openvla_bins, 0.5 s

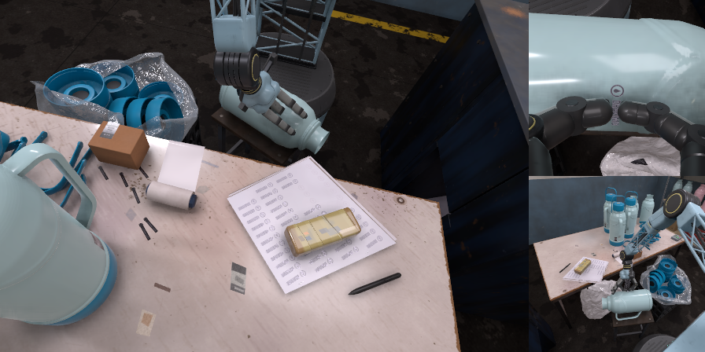R 8 -223 889, 24 5 97, 79 57 -22, 4, tips 0 -16 157, 30 116 163, 0 11 160, -30 115 165. Camera 1237, 12 -51 -85

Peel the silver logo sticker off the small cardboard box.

127 130 129 128 128 128 4 128 128 128 128 128 128 128 128 128 128 128 128
